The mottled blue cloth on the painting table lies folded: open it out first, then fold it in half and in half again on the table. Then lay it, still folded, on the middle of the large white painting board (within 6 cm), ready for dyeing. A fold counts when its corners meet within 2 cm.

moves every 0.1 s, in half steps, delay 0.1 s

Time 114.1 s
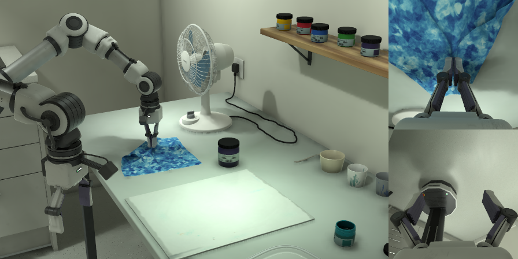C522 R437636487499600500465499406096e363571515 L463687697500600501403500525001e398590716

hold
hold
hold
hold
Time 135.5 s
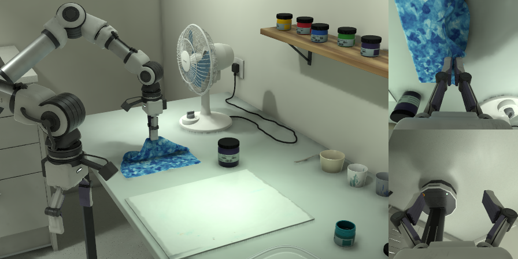C522 R437637487499600500465499406096e363572514 L465675685500600501461499592004e400580706

L495498503
L495496503
hold
hold
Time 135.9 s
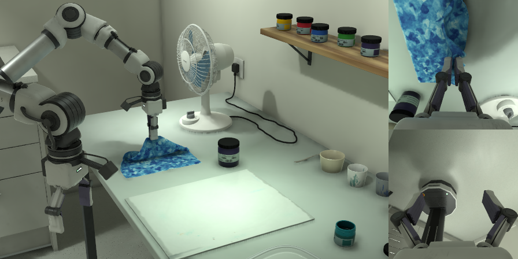C522 R437636487499600500465499406096e363571515 L465675686500600500461500592004e399580707

hold
L502514486
L507528473
L510534465
L512530464
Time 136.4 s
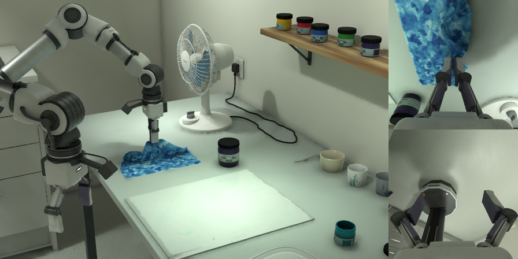C522 R437636487500600499465499406096e363571515 L465677684500600501461499592004e402580703

L512528464
L511526463
L511524463
L512522466
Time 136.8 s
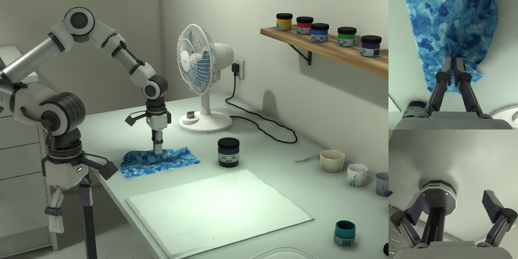C522 R437636487499600499465499406096e363571515 L469685676499600501461499592004e409581693

L512520466
L510516467
L506508479
hold
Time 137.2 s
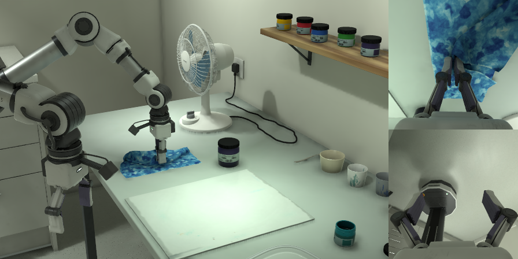C522 R437636487499600499465499406096e363571515 L472690669500600501461499592004e414583684

hold
hold
L496496499500500500510
L498496498500500500518
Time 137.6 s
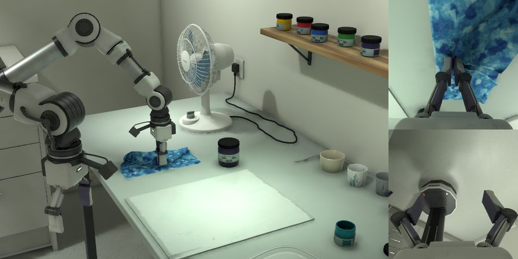C522 R437636487499600499465499406096e363571515 L472690668500600501461500592004e415583683

L499498496
L499496494
L502490486
L506478477
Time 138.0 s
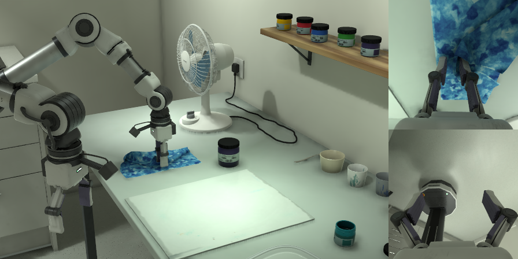C522 R437636487499600500465499406096e363571515 L472690667500600500461500592022e415583682

L506456479
L502438490500496500504
L496450513500478500500
L491474537500456500508
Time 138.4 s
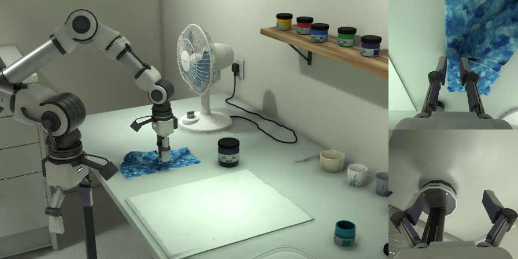C522 R437637487499600500465499406096e363571515 L474684664500600501461499592022e413579679

L491488549500446500500
L491490549500444500504
L490488547500442500500
L490486547500442498505
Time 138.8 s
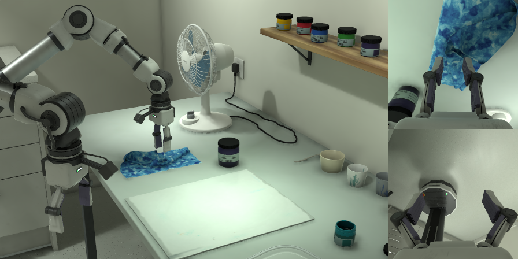C522 R437636487499600500465499406096e363571515 L473678673500600500431500572036e409578689

L490488547502444500500
L490488547502444500505
L490488547502444500500
L490488547500444500504
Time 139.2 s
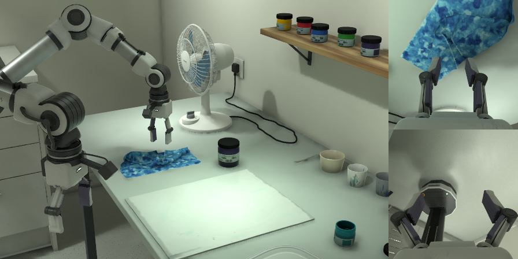C522 R437636487499600500465499406096e363571515 L471676683500600500407500537046e405580699

L490488547500444500500
L490488545502448500500
L493492527502468500500
hold
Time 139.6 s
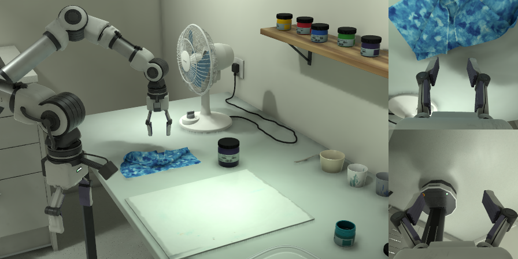C522 R437636487499600500465499406096e363571515 L469674693500600499400500497050e400583708

L496496499502498500500
hold
hold
L495504495500476500497
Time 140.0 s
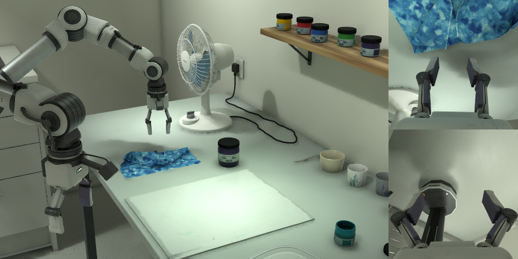C522 R437637487499600500465499406096e363572514 L469673694500600500400500492050e400583709

L494508491500452500495
L494510489500440500500
L492510488500440500497
L492510490500440500500
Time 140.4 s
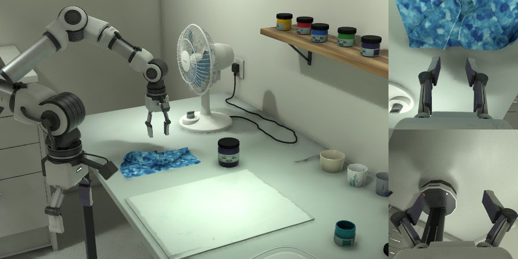C522 R437636487499600500465499406096e363571515 L469675693500600500407500464045e400583708

L492510490500440500500
L492508490500440500500
L492508488500440500495
L492510488500440500500
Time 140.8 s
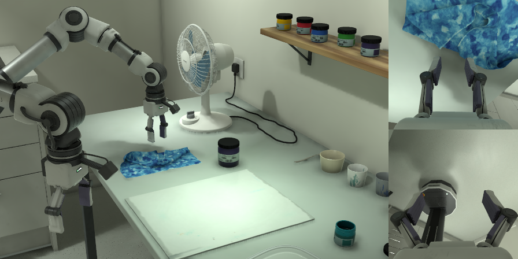C522 R437636487499600500465499406096e363571515 L467678691500600500432500427042e401583708

L492514490500444500500
L493520493500458500500
L495528495500476500500
L496534497500488500500
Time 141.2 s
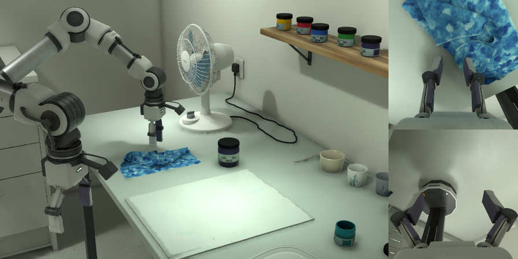C522 R437636487499600500465499406096e363571515 L466681689499600500465500406037e403584706

L496534499
L496520499
L496506499
hold
